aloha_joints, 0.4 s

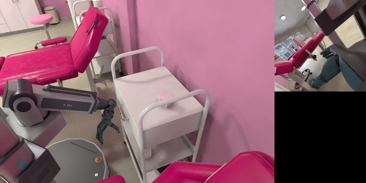R joints 35 55 4 116 111 35, 178 -346 635, -50 -85 -18, -86 50 1, 89, tips 15 -5 122, 21 99 120, 4 100 123, -12 100 120, -28 98 100. Torso joints 429. Camera -300 -795 1453, 68 36 -63, 42 -90 -7
[0.613, 0.966, 0.004, 2.030, 1.942, 0.611, 0.96, 0.015, -0.005, 0.122, 0.021, 0.099, 0.120, 0.004, 0.100, 0.123, -0.012, 0.100, 0.120, -0.028, 0.098, 0.100, 0.429]

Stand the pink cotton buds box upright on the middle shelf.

[0.613, 0.958, 0.007, 2.032, 1.939, 0.619, 0.97, 0.015, -0.005, 0.122, 0.021, 0.099, 0.121, 0.004, 0.100, 0.123, -0.013, 0.100, 0.120, -0.028, 0.098, 0.101, 0.473]
